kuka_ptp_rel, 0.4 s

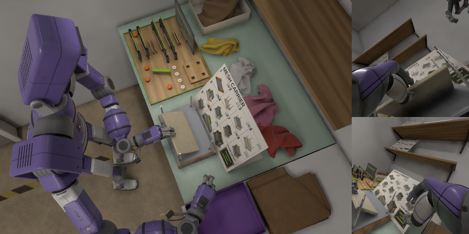R joints 43 52 -25 76 120 -58 -62, 516 -260 235, 14 53 -84, 60 63 50, 34, tips 15 23 124, 24 71 125, 6 71 125, -10 40 66. L joints 27 9 -77 85 -79 -91 102, 399 -5 117, 80 22 -56, -53 -17 -83, 7, tips 15 -35 124, 24 -57 126, 6 -57 125, -10 -43 55. Torso joints 504. Base. Camera 454 -413 1414, -2 35 -94, 100 -8 -5

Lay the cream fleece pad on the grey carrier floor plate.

R: GRIP(33.7)
L: PTP_REL {A1 -1.66, A2 -4.85, A3 -2.37, A4 -15.90, A5 -6.04, A6 -3.19, A7 11.41}
L: GRIP(0.0)
